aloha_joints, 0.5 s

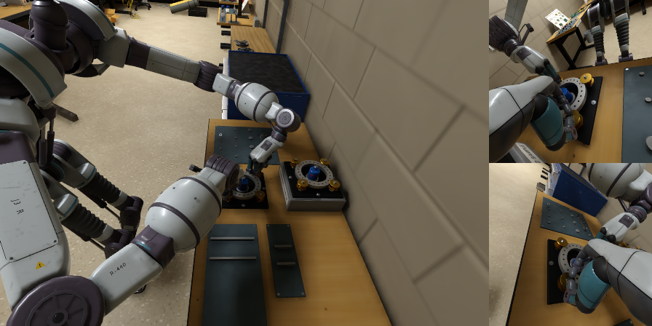R joints 73 54 -70 119 65 -53 0, 579 -99 850, -2 -1 -100, 48 88 -1, 0, tips 24 43 134, 28 70 135, 9 55 81. L joints 88 25 -74 74 104 -89 -94, 698 23 850, 0 -1 -100, 75 66 -1, 0, tips 24 -42 134, 27 -69 135, 9 -56 79. Torso joints 481. Base. Camera 548 -707 1554, 9 74 -66, 100 -5 8
[1.529, 0.433, -1.299, 1.285, 1.822, -1.554, -1.632, 0.00, 0.024, -0.042, 0.134, 0.027, -0.069, 0.135, 0.009, -0.056, 0.079, 1.270, 0.941, -1.222, 2.071, 1.133, -0.922, -0.009, 0.00, 0.024, 0.043, 0.134, 0.028, 0.070, 0.135, 0.009, 0.055, 0.081, 0.481, 0.000, 0.000, 0.000]

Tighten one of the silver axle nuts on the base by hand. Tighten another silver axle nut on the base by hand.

[1.627, 0.270, -1.462, 1.158, 1.720, -1.918, -2.321, 0.00, 0.025, -0.052, 0.129, 0.028, -0.062, 0.132, 0.009, -0.056, 0.079, 1.079, 0.842, -1.098, 2.231, 0.456, -1.350, 1.008, 0.00, 0.025, 0.052, 0.130, 0.029, 0.064, 0.133, 0.009, 0.056, 0.079, 0.481, 0.000, 0.000, 0.000]
